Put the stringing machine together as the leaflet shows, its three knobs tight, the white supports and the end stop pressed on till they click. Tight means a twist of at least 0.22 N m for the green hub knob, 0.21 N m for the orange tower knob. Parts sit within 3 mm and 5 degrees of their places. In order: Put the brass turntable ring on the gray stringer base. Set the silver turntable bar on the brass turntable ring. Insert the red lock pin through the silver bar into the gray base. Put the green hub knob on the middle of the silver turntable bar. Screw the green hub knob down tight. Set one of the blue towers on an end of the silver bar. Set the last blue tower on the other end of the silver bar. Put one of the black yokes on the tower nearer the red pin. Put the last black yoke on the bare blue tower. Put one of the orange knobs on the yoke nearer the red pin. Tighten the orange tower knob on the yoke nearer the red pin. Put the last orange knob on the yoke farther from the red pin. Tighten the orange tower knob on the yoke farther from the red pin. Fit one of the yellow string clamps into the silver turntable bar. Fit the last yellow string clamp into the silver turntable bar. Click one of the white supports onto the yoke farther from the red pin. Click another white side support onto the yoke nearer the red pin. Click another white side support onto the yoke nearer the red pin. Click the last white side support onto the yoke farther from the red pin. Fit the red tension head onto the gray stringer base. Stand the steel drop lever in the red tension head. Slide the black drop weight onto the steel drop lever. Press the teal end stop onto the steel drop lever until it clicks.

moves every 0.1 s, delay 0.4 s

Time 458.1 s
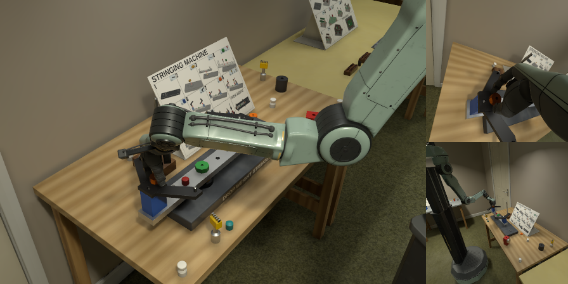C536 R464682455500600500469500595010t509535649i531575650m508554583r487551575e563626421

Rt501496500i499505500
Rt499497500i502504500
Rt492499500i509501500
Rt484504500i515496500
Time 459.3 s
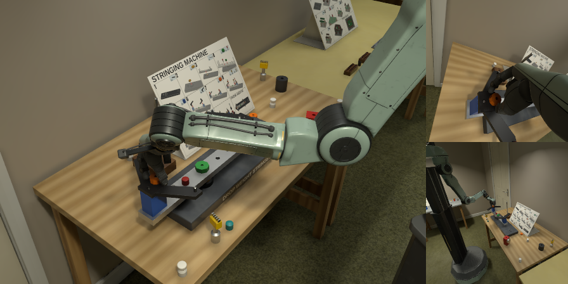C536 R464682455500600500469500595003t502540648i540570649m508554583r487551575e563626421

Rt511505499i493496498
Rt512506498i492496497
Rt513507498i492495498
Rt513508497i493494497
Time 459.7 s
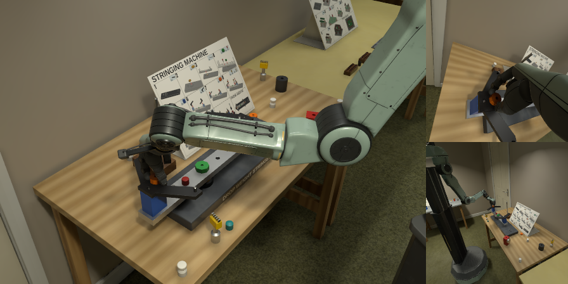C536 R464682454500600500469500595004t504539649i536570650m508554583r487551575e563626421

Rt512510497i494493497
Ri496492497
Rt504501500i497501500
Rt502497499i498504500
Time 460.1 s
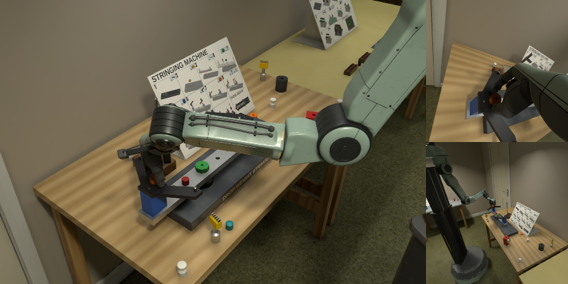C536 R463682455500600500469500595011t511534649i529575650m508554583r487551575e563626421

Rt501497499i500504500
R500500500t495499500i505502500
Rt487502500i513498500
Rt482507500i517493500
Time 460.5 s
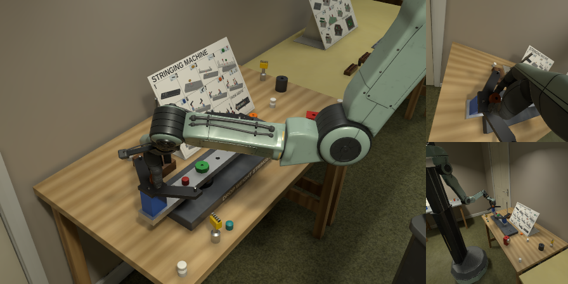C536 R464682455500600500469500595015t520532649i521579650m508554583r487551575e563626421

Rt484510500i514491500
Rt494510500i506491500
Rt503510500i498491499
Rt508509499i494490498
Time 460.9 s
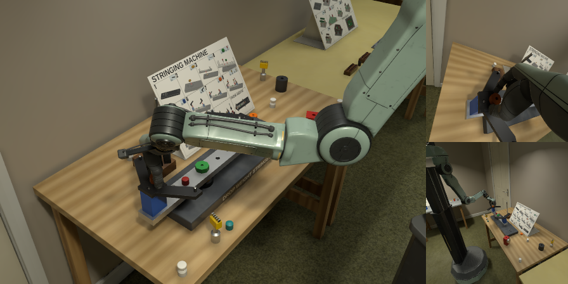C536 R463682455500600500469500595018t515530648i527581650m508554583r487551575e563626421

Rt509507500i495493498
Rt509506500i495495498
Rt509505500i494495498
Rt511505499i494496498
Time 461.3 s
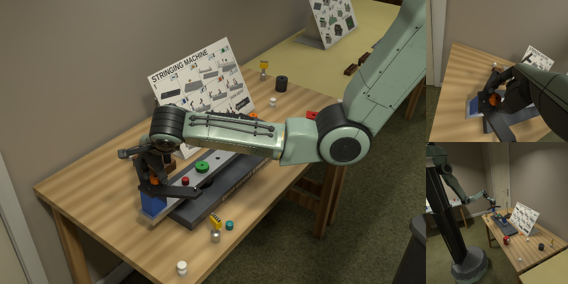C536 R464682455500600500469500595002t501540648i540570650m508554583r487551575e563626421

Rt512505498i493496497
Rt514505498i492496497
Rt514506498i491495497
Rt513508498i492493498
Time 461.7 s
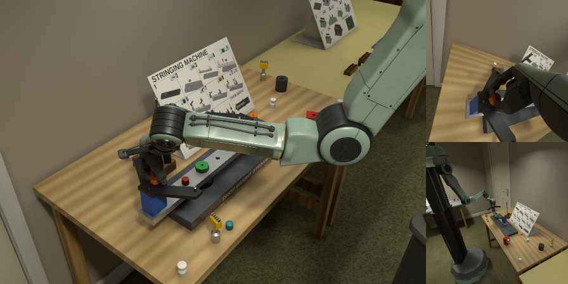C536 R464682455500600500469500595004t504539649i535571650m508554583r487551575e563626421

Rt511510497
Rt505501499i496499500
Rt503499499i498502499
Rt502497499i499503499
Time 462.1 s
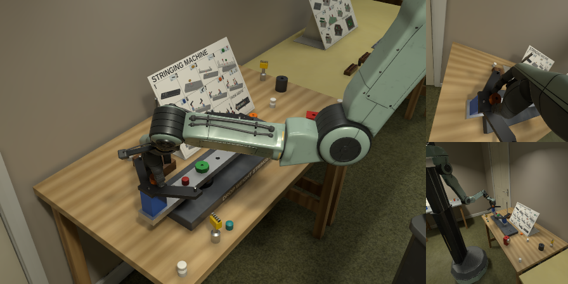C536 R464683455500600500469500595012t513534649i527577650m508554583r487551575e563626421

Rt498498500i503502500
Rt490500500i510500500
Rt483505500i516495500
Rt482510500i516491500
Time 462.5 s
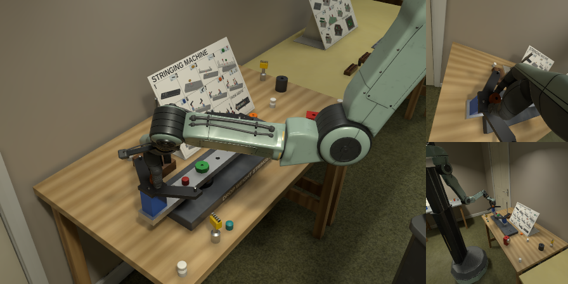C536 R464682455499600500469500595016t521531648i520579650m508554583r487551575e563626421

Rt489510500i509491500
Rt499510500i501491499
Rt506510499i495491498
Rt509510499i494491498
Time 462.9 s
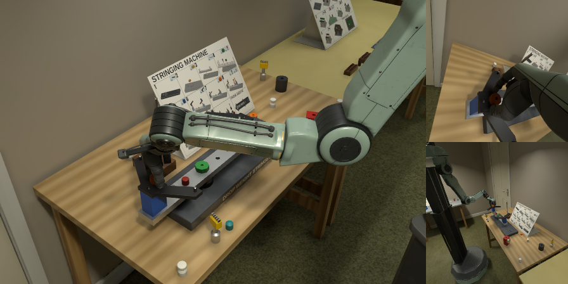C536 R464682455500600500469500595016t511531648i531580650m508554583r487551575e563626421

Rt509506500i495495499
Rt509505500
Rt511504499i495496497
Rt512505498i493497497
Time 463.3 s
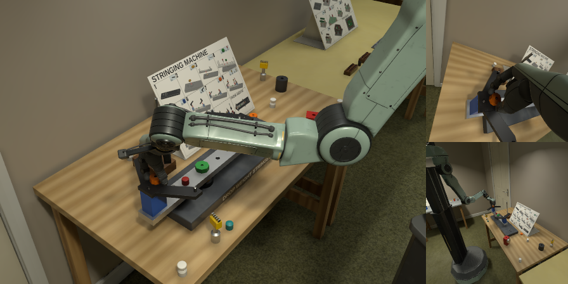C536 R464682455500600500469500595001t502541648i538568649m508554583r487551575e563626421

Rt513505498i492497497
Rt513506498i491495498
Rt513507498i492494498
Rt512509498i494492498
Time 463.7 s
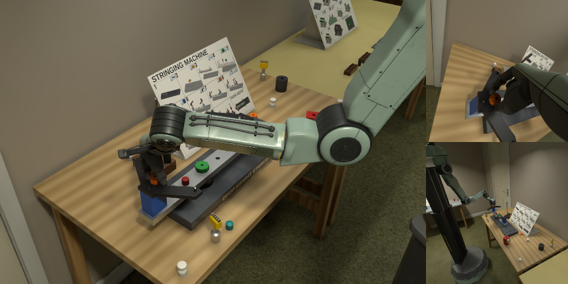C536 R464682455500600500469500595004t504539649i536570650m508554583r487551575e563626421

hold
R500500499t505500499i498501499
Rt503497499i499504499
Rt500497499i500503499
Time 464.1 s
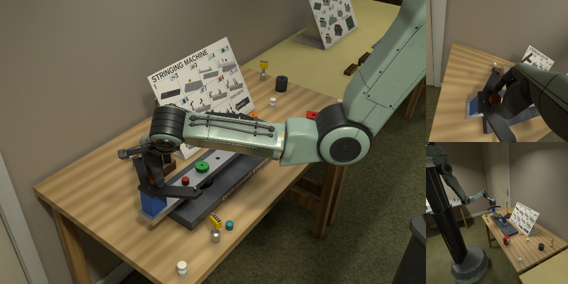C536 R464683455500600500469500595013t514533649i525577650m508554583r487551575e563626421

Rt493498500i507501500
Rt485503500i514497500
Rt482508500i517492500
Rt486510500i512490500
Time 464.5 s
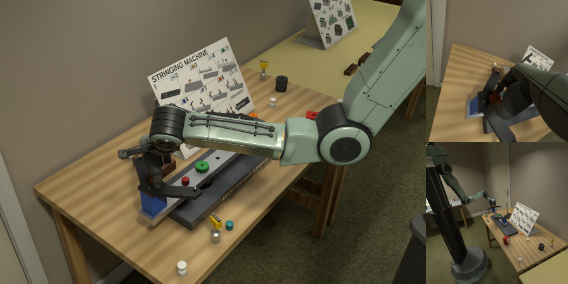C536 R464683455500600500469500595016t521532648i521580650m508554583r487551575e563626421

Rt495509500i504491500
Rt504509500i497491499
Rt508510499i494491498
Rt509507500i495494499
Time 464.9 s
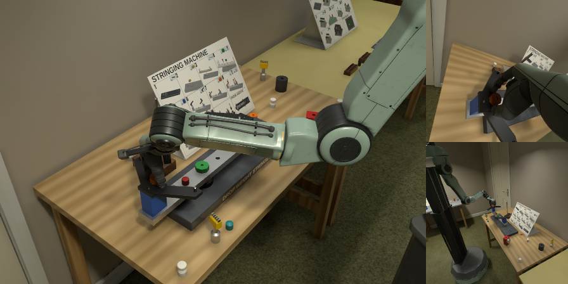C536 R464683454500600500469500595011t504535648i538576650m508554583r487551575e563626421

Ri495495498
Rt510505500i495496498
Rt512505499i494497498
Rt513505498i493497497
